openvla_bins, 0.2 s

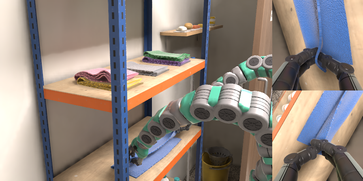R 232 220 1603, -61 75 26, -79 -53 -32, 0, tips 0 2 142, 12 -6 142, -12 6 148. L -18 311 1303, -33 62 71, 44 77 -46, 0, tips 0 6 145, 12 -3 147, -12 -7 148. Camera 1671, -1 -96 -28

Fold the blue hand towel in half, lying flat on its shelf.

120 124 133 128 125 131 0 128 128 128 128 128 128 128 128 128 125 126 129 130 128 128 0 128 128 128 128 128 128 128 128 128
